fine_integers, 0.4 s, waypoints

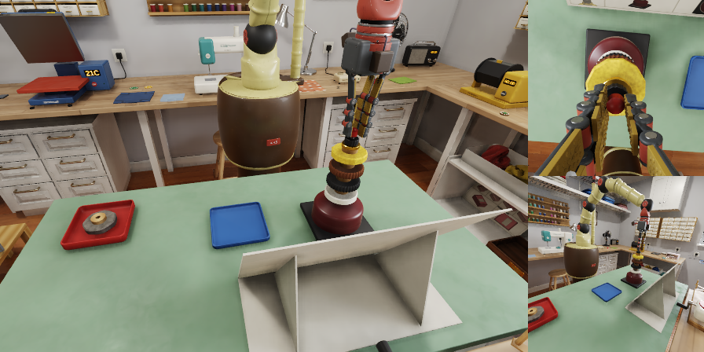R 685 1 289, 0 0 -100, 0 -100 0, 18. Base. Camera 1150 -380 547, -77 28 -57, 33 94 0
68498,65,28930,31413,-78,-47,1776,0,0,0

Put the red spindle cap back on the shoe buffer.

68644,73,29291,31378,-68,-23,5793,-19,1,1
